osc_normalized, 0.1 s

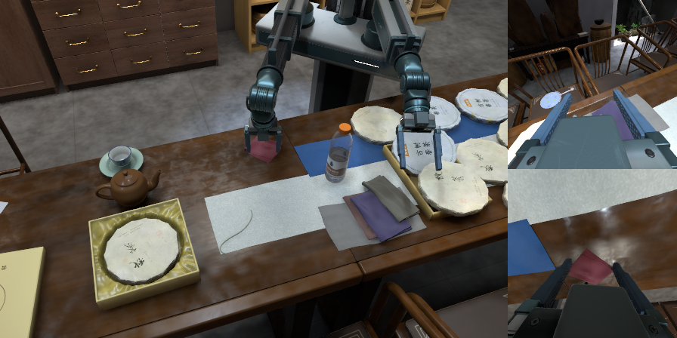R 641 -15 68, -21 -8 -97, 44 -90 -2, 80. L 630 434 196, 82 37 -44, 41 -91 0, 80. Camera 1500 399 982, -61 -32 -73, -46 89 0

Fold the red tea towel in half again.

[-0.023, 0.002, -0.002, 0.002, -0.009, 0.108, -1.00, 0.000, 0.000, 0.000, 0.000, 0.000, 0.000, -1.00]
